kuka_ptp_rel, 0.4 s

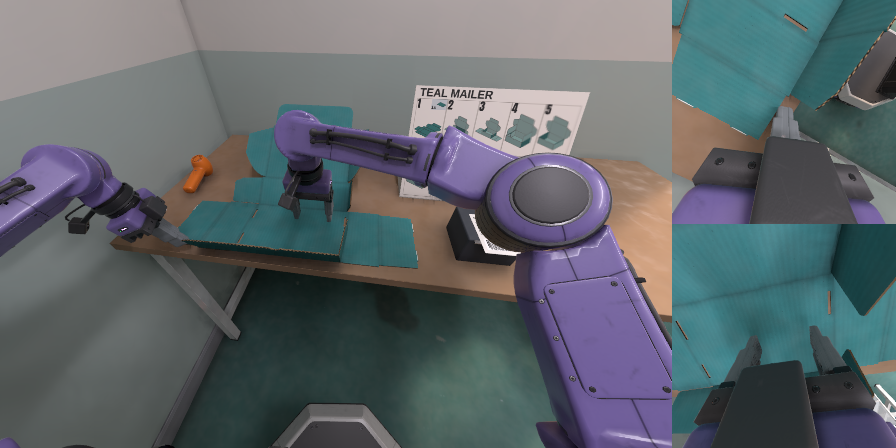R joints 123 -3 67 64 -27 -99 96, 543 62 53, 14 -2 -99, -12 -99 0, 70. L joints 132 82 63 105 -34 -107 -20, 470 368 33, 13 -31 -94, -97 -23 -6, 0. Torso joints 506. Base. Head 1 45. Camera 132 1 425, 71 1 -70, 1 -100 0

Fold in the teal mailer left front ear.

R: PTP_REL {A1 0.00, A2 0.09, A3 0.00, A4 0.08, A5 -0.02, A6 0.03, A7 -0.02}
L: PTP_REL {A1 0.98, A2 2.36, A3 0.32, A4 6.36, A5 3.32, A6 -1.61, A7 -7.22}
L: GRIP(0.2)
